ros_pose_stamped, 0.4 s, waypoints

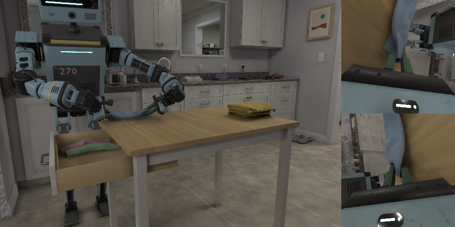R 421 106 790, -60 61 -51, 65 0 -76, 17. L 423 319 790, -61 -61 -50, -63 0 77, 15. Base. Camera 1630 -150 1017, -87 45 -18, 46 89 -1
right_pose: {position: {x: 0.4211, y: 0.1060, z: 0.7898}, orientation: {x: -0.702, y: -0.511, z: 0.074, w: 0.490}}
right_gripper: {position: 0.0168}
left_pose: {position: {x: 0.4226, y: 0.3194, z: 0.7904}, orientation: {x: 0.703, y: -0.507, z: -0.080, w: 0.493}}
left_gripper: {position: 0.0149}
base: {forward: 0.0000, left: 0.0000, turn_left: 0.000}

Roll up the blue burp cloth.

right_pose: {position: {x: 0.4237, y: 0.1015, z: 0.7911}, orientation: {x: -0.703, y: -0.510, z: 0.075, w: 0.490}}
right_gripper: {position: 0.0200}
left_pose: {position: {x: 0.4246, y: 0.3233, z: 0.7918}, orientation: {x: 0.705, y: -0.503, z: -0.078, w: 0.494}}
left_gripper: {position: 0.0170}
base: {forward: 0.0000, left: 0.0002, turn_left: 0.000}
